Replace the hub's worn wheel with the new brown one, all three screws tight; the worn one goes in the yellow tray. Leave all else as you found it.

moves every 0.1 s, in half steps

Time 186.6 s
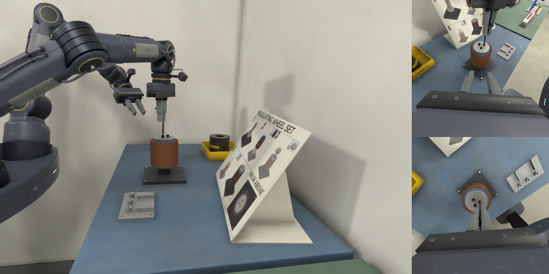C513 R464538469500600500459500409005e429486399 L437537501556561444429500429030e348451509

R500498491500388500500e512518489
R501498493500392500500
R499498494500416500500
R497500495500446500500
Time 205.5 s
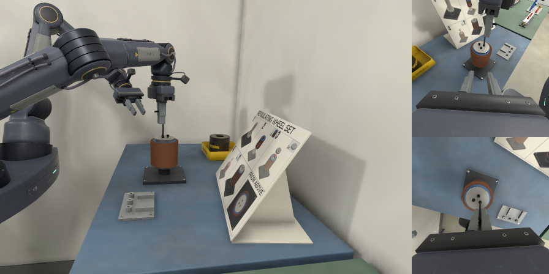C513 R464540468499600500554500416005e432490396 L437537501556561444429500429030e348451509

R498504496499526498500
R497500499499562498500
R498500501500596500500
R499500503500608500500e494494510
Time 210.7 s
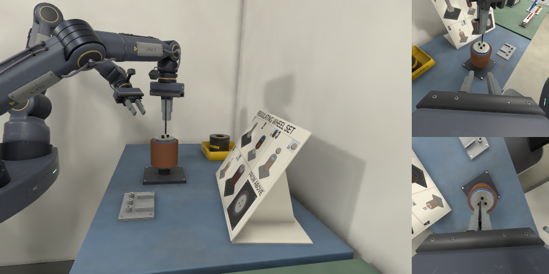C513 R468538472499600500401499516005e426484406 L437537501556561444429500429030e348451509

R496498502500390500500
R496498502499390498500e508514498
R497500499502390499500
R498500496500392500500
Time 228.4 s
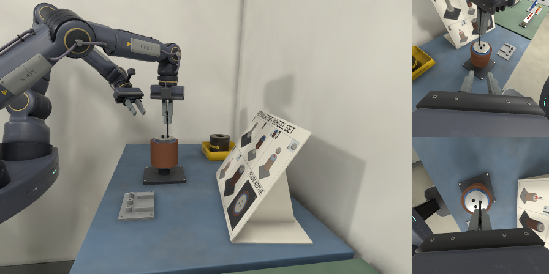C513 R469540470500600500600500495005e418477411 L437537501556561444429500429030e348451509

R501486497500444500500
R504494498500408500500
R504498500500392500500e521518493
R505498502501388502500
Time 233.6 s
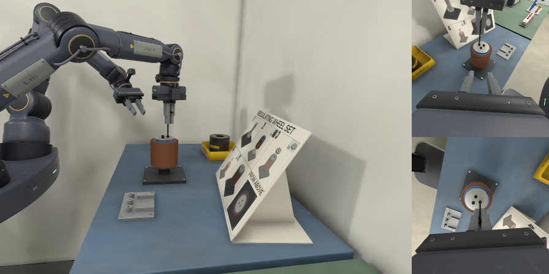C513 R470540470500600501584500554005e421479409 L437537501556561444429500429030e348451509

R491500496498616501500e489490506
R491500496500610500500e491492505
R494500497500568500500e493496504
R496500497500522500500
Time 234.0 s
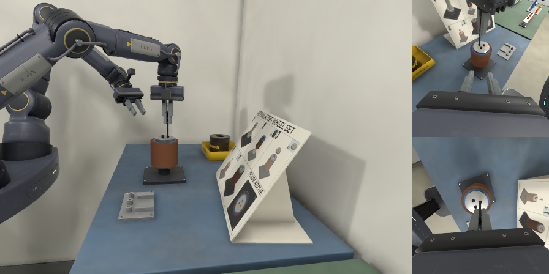C513 R469540470500600500600500494005e418477410 L437537501556561444429500429030e348451509

hold
hold
R499492498500494500500
R499486498500480500500
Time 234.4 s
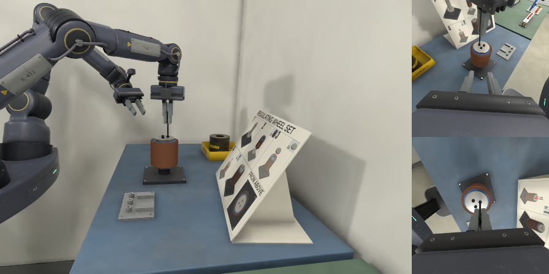C513 R469540470500600500600500495005e418477410 L437537501556561444429500429030e348451509

R501486497500444500500
R504494498500408500500
R504498500500390500500
R505498502500388500500
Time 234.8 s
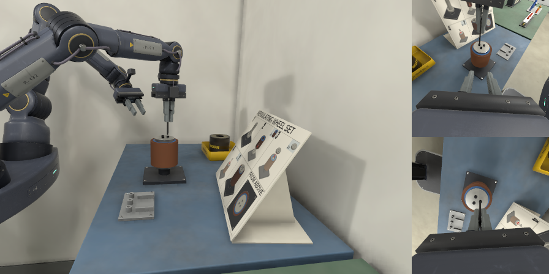C513 R470539471500600500579500561005e420479410 L437537501556561444429500429030e348451509

R504498503500388500500
R501500502500386500500e516518496
R499498503500390500500
R499498503500390500500
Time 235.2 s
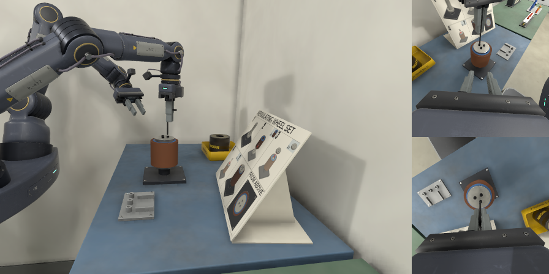C513 R471539472500600500505500600005e423482409 L437537501556561444429500429030e348451509

R498498505500386500500
R496498505500388500500
R495498503500386500500
R494500501500386500500
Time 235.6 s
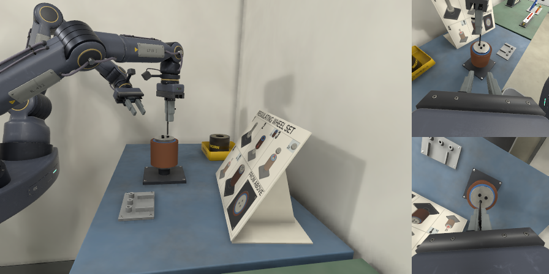C513 R471539473500600499436500577005e424484410 L437537501556561444429500429030e348451509

R494500501500388500500e512514493
R494498501500388500500
R493498499500390500500
R490498499500386500500
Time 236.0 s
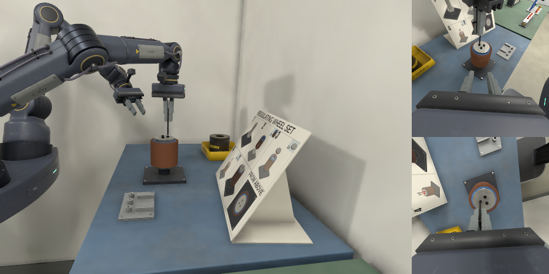C513 R469539474500600499400500503005e426486409 L437537501556561444429500429030e348451509

R491498496500386500500
R492498493500388500500
R493498492500388500500
R493498492500386500500e511512487
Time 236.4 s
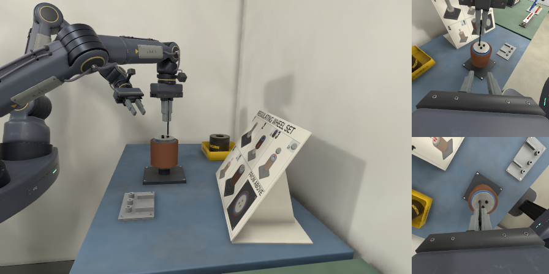C513 R468539473501600499441500420005e427486406 L437537501556561444429500429030e348451509

R495498491501386502500
R495500491501388502500
R498498492500388500500
R500498491502394499500
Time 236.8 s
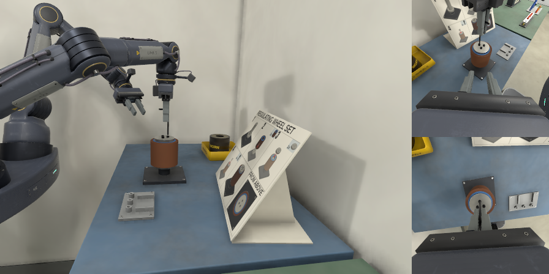C513 R468539472500600500511500401005e429489404 L437537501556561444429500429030e348451509

R501498493502414499500
R500500496500444500500
R498506496500472500500
R496512497e509510495
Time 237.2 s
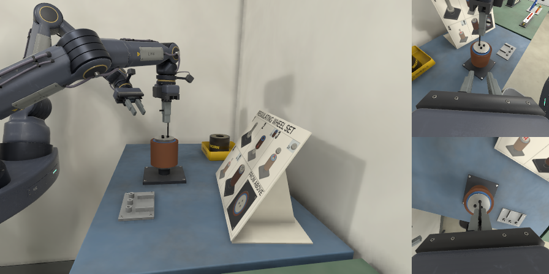C513 R468539471500600500554500416005e430489402 L437537501556561444429500429030e348451509

R498508496500508500500e506510499
R499504498500526500500
R498500501500562500500
R497500504499596498500
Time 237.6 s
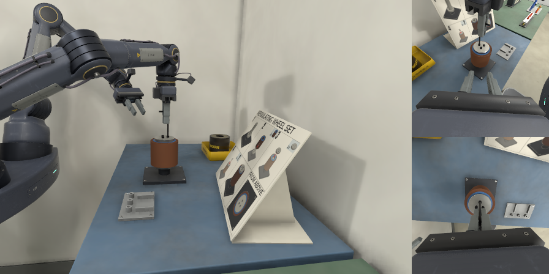C513 R468540471500600501525501403005e430490402 L437537501556561444429500429030e348451509

R497500504497610499500
R500500504500616500500e495496512
R501500502500612500500
R503500501500614500500
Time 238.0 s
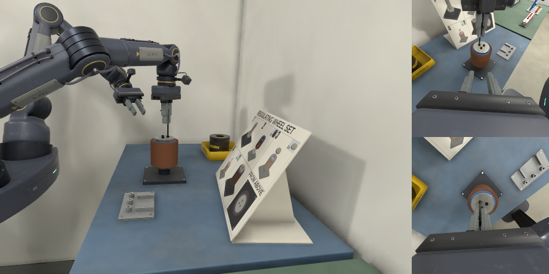C513 R468541473500600500442500419005e429488405 L437537501556561444429500429030e349451509

R503500501499614498500
R504500500497612499500
R505500497498614501500e496502514
R505500497500614500500
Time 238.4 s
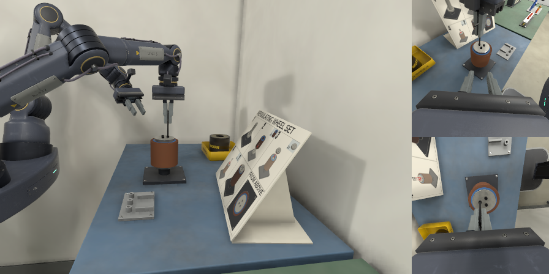C513 R469541474500600500402500481005e427487407 L437537501556561444429500429030e348451509

R504500495499612498500
R503500494497612499500
R505500493498612501500
R502500492498614501500
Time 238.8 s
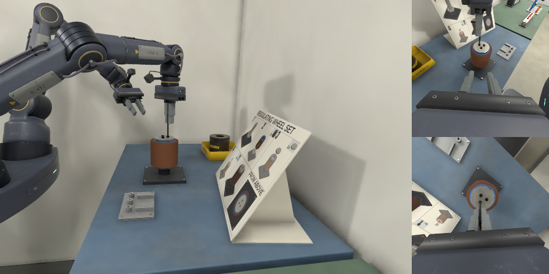C513 R471541473500600500428500569005e425485409 L437537501556561444429500429030e348451509

R501500490500612500500e496496502
R499500489500614500500e496494497
R499500489500616500500e496492500
R497500490498614501500
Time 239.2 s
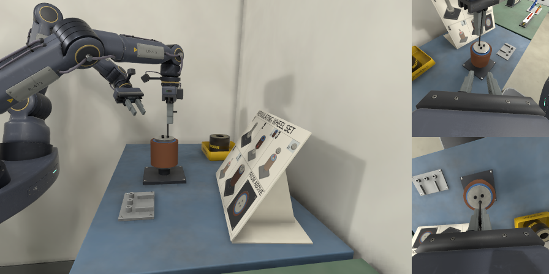C513 R471541472500600501495499600005e424483409 L437537501556561444429500429030e348451509

R497500490498616501500
R495500491500612500500
R493500492500612500500
R492500493500612500500
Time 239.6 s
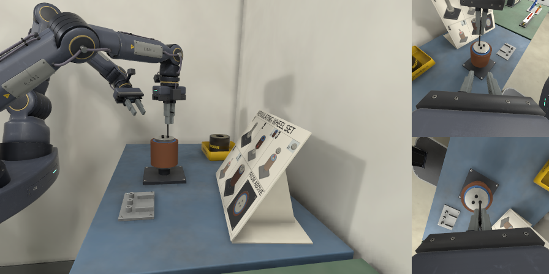C513 R470541470500600501579500561005e421480409 L437537501556561444429500429030e348451509

R493500495500596500500
R493500495500578500500
R495500496500562500500e498498501
R496500497500548500500
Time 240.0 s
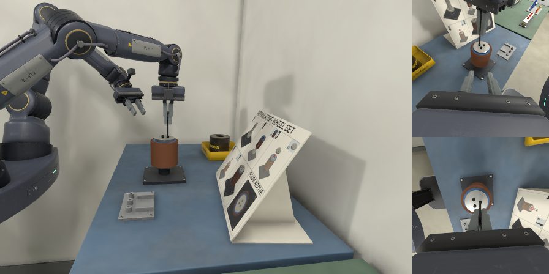C513 R469541470500600500599500512005e419478410 L437537501556561444429500429030e348451509

R496500497500538500500
R496500497499532498500
R496500497499520498500
hold
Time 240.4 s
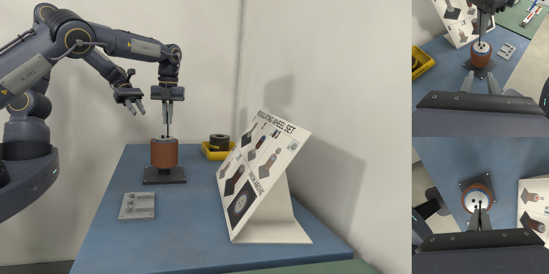C513 R469541470499600500600501495005e418477411 L437537501556561444429500429030e348451509

hold
R498500496501514497500
R498500496502526499500
R499500498500532500500
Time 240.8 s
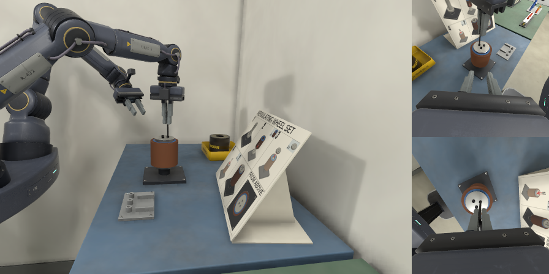C513 R469541470499600500599501487006e418477411 L437537501556561444429500429030e348451509

R499500498499530498500
R499500498501520497500
hold
hold
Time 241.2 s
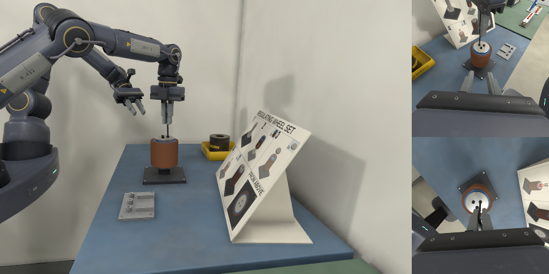C513 R469541470499600500597501474008e417477411 L437537501556561444429500429030e348451509

R501500497501462497500
R503500496501428497500
R504498495501446497500
R500498496500482500500
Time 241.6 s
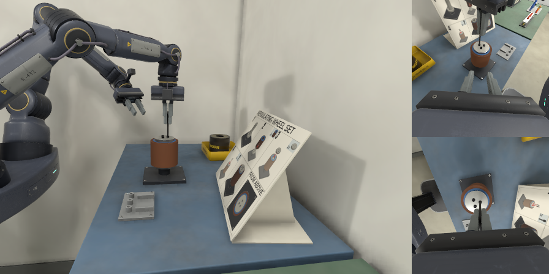C513 R469541470500600500600500510005e418477410 L437537501556561444429500429030e348451509

hold
R498498496500500500500
hold
hold
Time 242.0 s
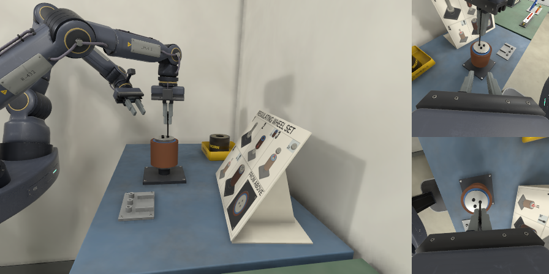C513 R469541470500600500600500510005e418477410 L437537501556561444429500429030e348451509

R498488496500498500500
R496474493500490500500 L498498496500500500488
R492460481500468500500 L498498488499500498500
R486452466500446500500 L499498473494502494500
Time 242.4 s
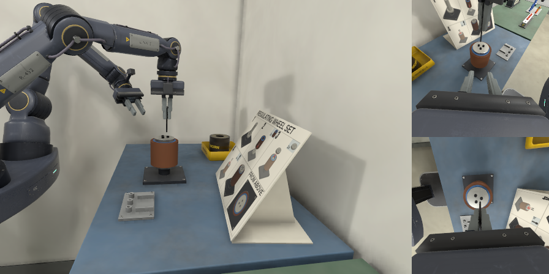C513 R469536469500600500598500521005e418476409 L437537500556561444429500429030e348451509

R480458447500428500500e495470444 L503496444487504489500
R475470436500418500500e493468429 L506494415479506482500
R473478430500418500500e489470429 L507492391474506478500
R471478429500414500500e486472428 L506492381471508475500
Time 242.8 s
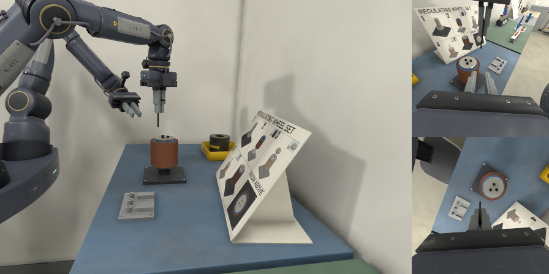C513 R464528454500600501564499577005e415468394 L439536480561542432426499433018e352452509

R471484429498414501500 L506492376471508475500
R472494431498418501500 L508492380471508475500
R469504430498420501500 L515492380470508473500
R470512437501428502500 L524492389471508475500e613534473
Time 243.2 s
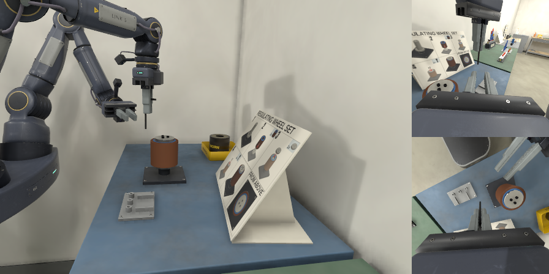C513 R457528439500600500508500600005e411463379 L442535454561514422422499438018e369455507

R476512452501450502500 L532492403477506478500
R484510466500472500500 L536494419482504484500
R491504484 L529496448491502491500
R495500496500496500500 L516496471
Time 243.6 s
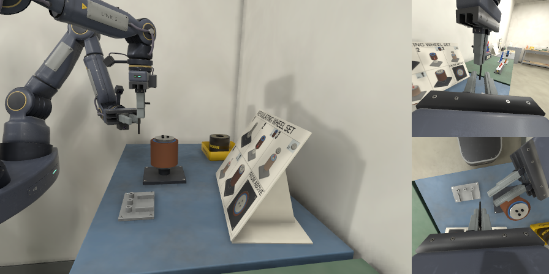C513 R455530433500600500489500599005e407462371 L449534439560500420420500440018e386462501

L505498488
L501498497
hold
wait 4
R496500502 L496500502
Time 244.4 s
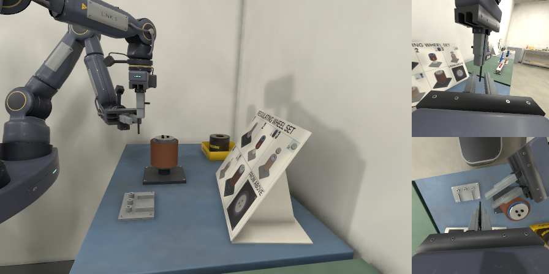C513 R455530433500600500488500599005e407462371 L449534438560500420420500440018e387462500

hold
R498500501 L498498501
hold
hold
L502500492
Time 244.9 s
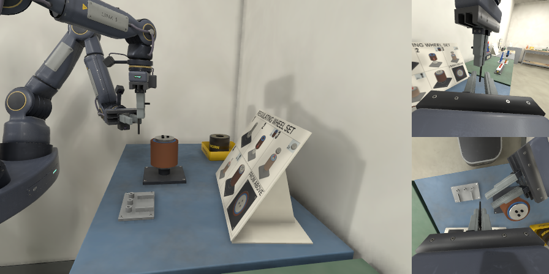C513 R455530433500600500488500599005e408462371 L449534439560500420420500440018e387462501

L509500484
L513498474
L515498474
L511500478
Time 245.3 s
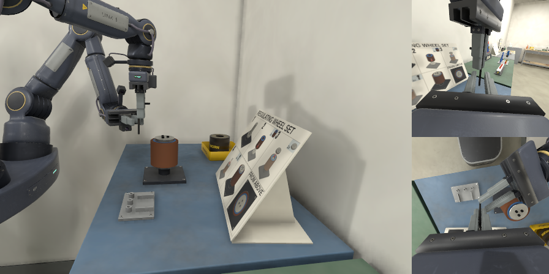C513 R455530433500600500488500599005e408462371 L452534434560500420420500440018e389463498

L505500488
L500498496
L499498498
hold
L497498499500500500482
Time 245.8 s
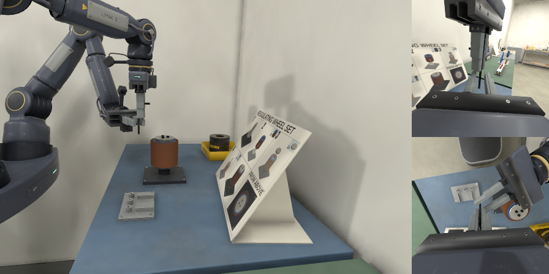C513 R455530433500600500488500599005e408462371 L454534432560500420420500440018e390463497

L498498501
hold
hold
hold
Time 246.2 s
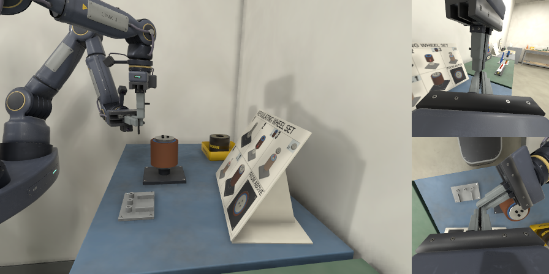C513 R455530433500600500488500599005e408462371 L454534432560500420420500440004e390463497

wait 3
R498498501500500500516
hold
hold
R497498499
hold
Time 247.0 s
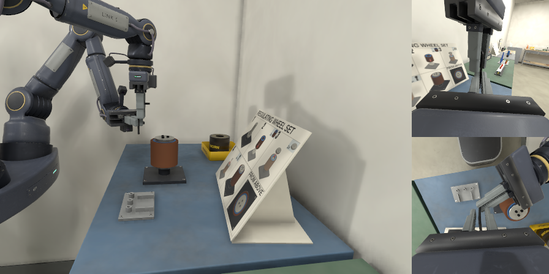C513 R455530433500600500488500599021e408462371 L454534432560500420420500440004e390463497

hold
R497492499
R497480499
R497456499
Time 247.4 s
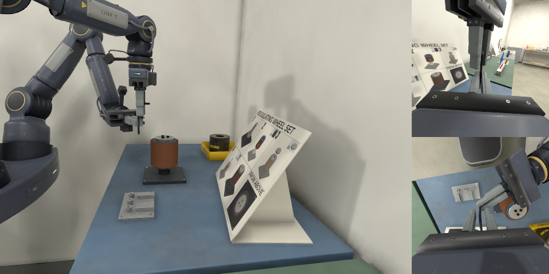C513 R455527433500600500488500599021e407461371 L454534432560500420420500440004e390463497

R498426496500502500500
R499416482501516502500 L497500499
R500432462502536508500 L496502497503500501500
R501462443504554511540 L500510491513500502500
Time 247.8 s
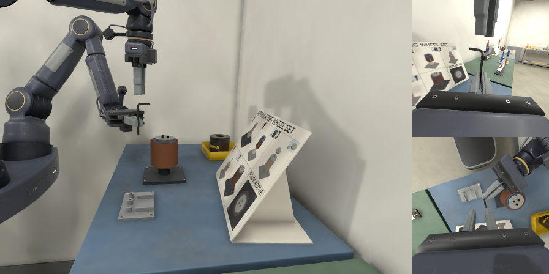C513 R455512428496600502507498600021e404459371 L453534432560502420420501440004e390463497

R501488431505566513540 L503526485530500504500
R501504427506572515540e481496460 L505540477544498506500
R501510427506572515540e481498460 L506548474552498508500
R501512427509570516540 L505552472555498509500
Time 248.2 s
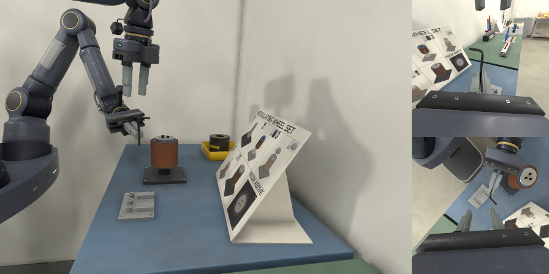C513 R456513414489599509552498586041e398458362 L455542427560526424420514442004e385459491

R503510430513568516540 L505552475557496508500
R504510432522566515540 L503550476557498508500
R505510434534562513540 L504550478557498508500
R507510433544558510526 L505550479558498510500
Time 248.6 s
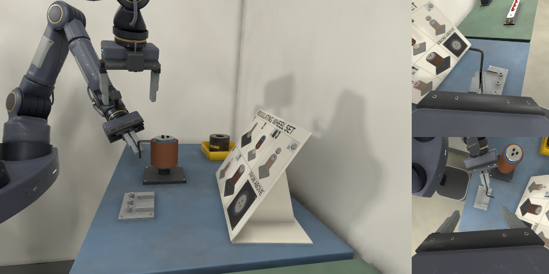C513 R457516397488592537589493544105e390456354 L457555421558562447419534453004e382456478

R508508432545558507500 L503550480558496510500
R509506433545556507500 L502548483557496508500
R510504435546556509500 L502548487557498508500
R513504436544556510500 L502550492555498509500
